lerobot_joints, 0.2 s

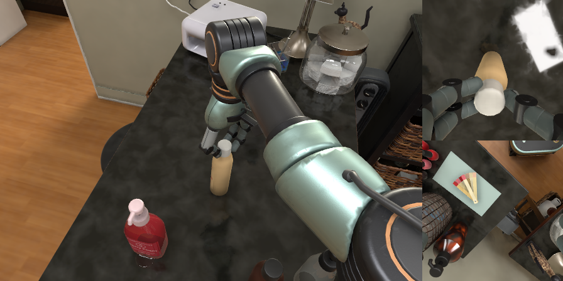R joints -2 147 113 -36 69 103, 409 -363 403, 0 0 -100, 0 100 0, 126, tips 0 -75 146, 12 74 147, -12 74 147. L joints 0 80 102 -100 91 114, 418 515 172, 1 0 -100, -21 98 0, 18, tips 0 17 144, 12 -18 145, -12 -18 145. Torso joints 670. Camera 120 731 639, 54 -33 -77, -50 -87 3
{"right_j1.pos": -1.6, "right_j2.pos": 146.5, "right_j3.pos": 112.8, "right_j4.pos": -36.0, "right_j5.pos": 69.5, "right_j6.pos": 103.2, "right_grip.pos": 100, "right_thumb_x.pos": 0.0, "right_thumb_y.pos": -74.9, "right_thumb_z.pos": 145.6, "right_index_x.pos": 11.5, "right_index_y.pos": 73.6, "right_index_z.pos": 146.7, "right_middle_x.pos": -11.5, "right_middle_y.pos": 73.6, "right_middle_z.pos": 146.7, "left_j1.pos": -0.3, "left_j2.pos": 79.6, "left_j3.pos": 102.3, "left_j4.pos": -100.3, "left_j5.pos": 91.3, "left_j6.pos": 114.3, "left_grip.pos": 14, "left_thumb_x.pos": 0.0, "left_thumb_y.pos": 17.1, "left_thumb_z.pos": 144.0, "left_index_x.pos": 11.5, "left_index_y.pos": -17.6, "left_index_z.pos": 145.4, "left_middle_x.pos": -11.5, "left_middle_y.pos": -18.0, "left_middle_z.pos": 145.4, "t1.pos": 669.6}

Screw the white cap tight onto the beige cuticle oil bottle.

{"right_j1.pos": -2.1, "right_j2.pos": 147.5, "right_j3.pos": 112.5, "right_j4.pos": -35.1, "right_j5.pos": 69.2, "right_j6.pos": 102.7, "right_grip.pos": 100, "right_thumb_x.pos": 0.0, "right_thumb_y.pos": -74.9, "right_thumb_z.pos": 145.6, "right_index_x.pos": 11.5, "right_index_y.pos": 73.6, "right_index_z.pos": 146.8, "right_middle_x.pos": -11.5, "right_middle_y.pos": 73.6, "right_middle_z.pos": 146.8, "left_j1.pos": 1.6, "left_j2.pos": 74.7, "left_j3.pos": 101.2, "left_j4.pos": -104.7, "left_j5.pos": 94.7, "left_j6.pos": 93.5, "left_grip.pos": 3, "left_thumb_x.pos": 0.0, "left_thumb_y.pos": -7.6, "left_thumb_z.pos": 131.5, "left_index_x.pos": 11.5, "left_index_y.pos": 2.4, "left_index_z.pos": 137.5, "left_middle_x.pos": -11.5, "left_middle_y.pos": 2.6, "left_middle_z.pos": 137.4, "t1.pos": 668.7}
